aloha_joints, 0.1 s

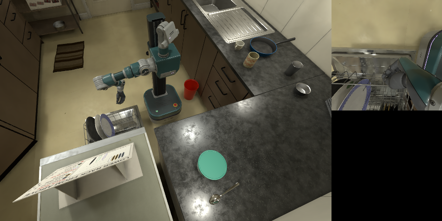R joints 7 85 -130 111 -53 -69 -1, -30 -480 390, 69 -57 -45, -36 27 -89, 0, tips 14 46 123, 22 52 126, 4 51 124, -13 51 122, -27 53 110. Torso joints 364. Base. Camera 912 -317 1729, -45 18 -88, 35 94 1
[0.116, 1.478, -2.270, 1.946, -0.934, -1.202, -0.024, 0.00, 0.014, 0.046, 0.123, 0.022, 0.052, 0.126, 0.004, 0.051, 0.124, -0.013, 0.051, 0.122, -0.027, 0.053, 0.110, 0.364, 0.000, 0.000, 0.000]

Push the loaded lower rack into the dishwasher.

[-0.078, 1.439, -2.127, 1.823, -1.041, -1.146, 0.017, 0.00, 0.021, 0.082, 0.101, 0.019, 0.028, 0.114, 0.005, 0.041, 0.119, -0.013, 0.051, 0.121, -0.027, 0.053, 0.109, 0.365, 0.000, 0.000, 0.000]
